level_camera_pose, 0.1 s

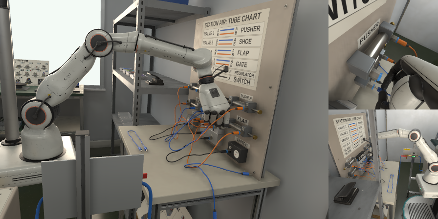R 254 293 950, 12 93 35, 33 30 -90, 0, tips 25 52 155, 26 78 157, 9 64 89, -14 61 79, -31 60 72. Base. Camera 1311, 2 24 97, 100 -8 0
R564573488512593535533530410000t500500500i500500500m500500500r500500500l500500500 B500500500

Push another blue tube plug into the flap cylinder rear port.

R564573488513593535533530410001t501508496i502492495r499500499l501500500
